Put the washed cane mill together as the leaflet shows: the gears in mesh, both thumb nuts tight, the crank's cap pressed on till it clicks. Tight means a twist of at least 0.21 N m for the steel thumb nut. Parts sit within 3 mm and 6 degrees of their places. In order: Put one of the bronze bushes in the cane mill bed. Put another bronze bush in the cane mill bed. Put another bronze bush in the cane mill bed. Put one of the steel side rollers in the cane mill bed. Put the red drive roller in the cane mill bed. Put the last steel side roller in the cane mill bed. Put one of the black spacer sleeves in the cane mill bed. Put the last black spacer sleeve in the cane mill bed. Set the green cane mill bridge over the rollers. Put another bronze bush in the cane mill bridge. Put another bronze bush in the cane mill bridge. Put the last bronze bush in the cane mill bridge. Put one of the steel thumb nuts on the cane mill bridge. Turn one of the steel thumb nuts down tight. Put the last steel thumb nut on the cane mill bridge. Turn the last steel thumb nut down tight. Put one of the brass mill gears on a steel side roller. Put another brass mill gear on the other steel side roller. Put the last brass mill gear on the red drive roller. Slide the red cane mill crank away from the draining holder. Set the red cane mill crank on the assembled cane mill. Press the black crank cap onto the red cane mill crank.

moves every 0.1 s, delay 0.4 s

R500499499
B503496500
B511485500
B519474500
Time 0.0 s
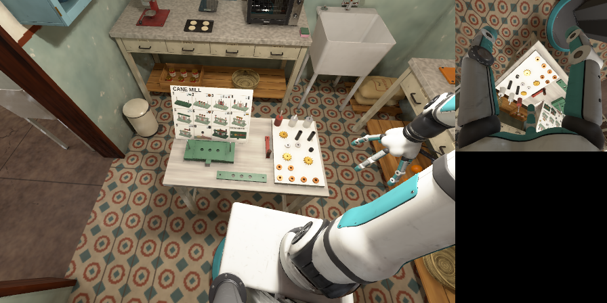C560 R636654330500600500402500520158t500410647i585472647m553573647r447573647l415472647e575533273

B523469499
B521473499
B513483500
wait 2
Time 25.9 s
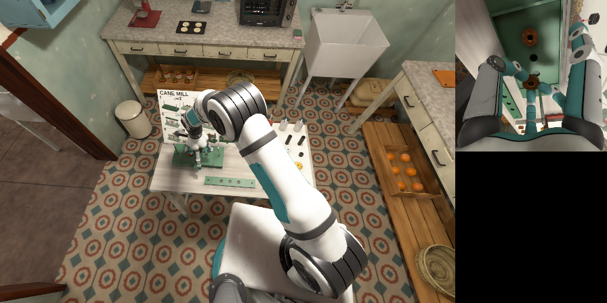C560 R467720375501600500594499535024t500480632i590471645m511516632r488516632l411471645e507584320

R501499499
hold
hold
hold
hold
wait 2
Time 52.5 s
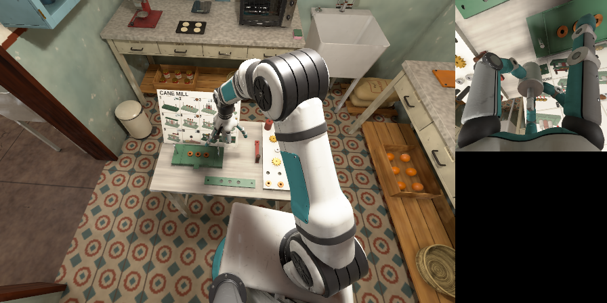C560 R496693382501600500473500596036t500474633i599468641m515520633r485521633l411471645e527560315

R456509497500498501500
R457513499500498501500
R460517500500498501500
R467523501
R476526501501499501500
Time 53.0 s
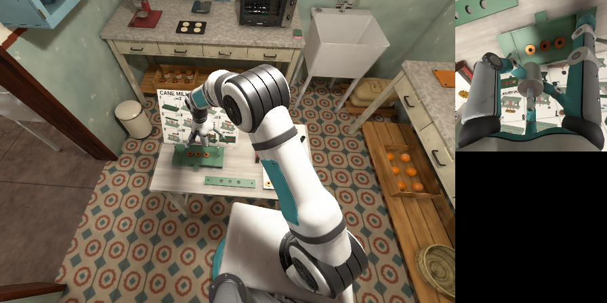C560 R470698380501600500469501595036t500474633i599468641m515520633r485521633l411471645e514569315

R487522500
R496514499
R500505499
R501499499
hold
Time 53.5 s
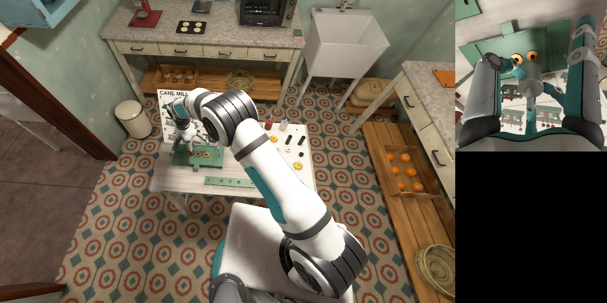C560 R454711381501600500466500594036t500474633i599468641m515520633r485521633l411471645e504585318

hold
hold
hold
hold
R502496499
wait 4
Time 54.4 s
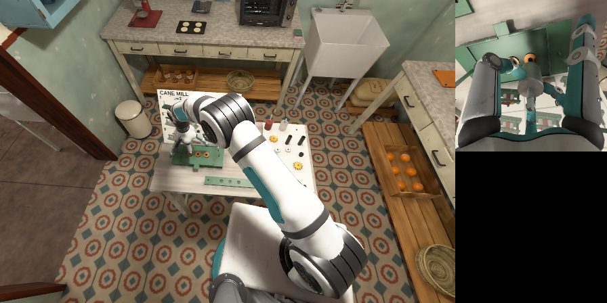C560 R454713381500600500467500594036t500474633i599468641m515520633r485521633l411471645e504586318

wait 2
R499497493499499500500m491492493
R498498488
R499499490499500501500
R500500495
R501501498
R501501499
R501501499
